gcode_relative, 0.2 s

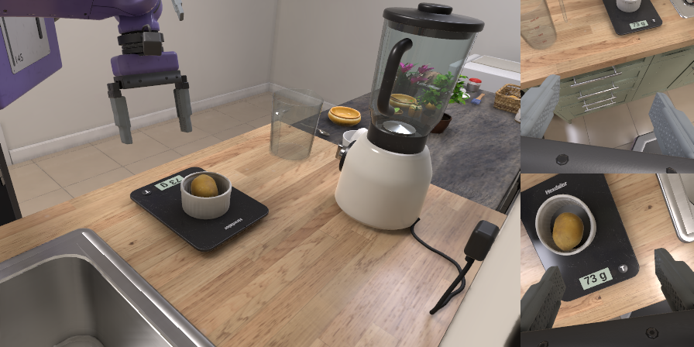R 487 -364 154, 17 -26 -95, -84 -54 0, 94. L 428 47 270, 36 -67 -65, -92 -36 -13, 94. Camera 602 -951 429, 10 85 -51, 99 -6 9

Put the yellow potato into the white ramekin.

M2
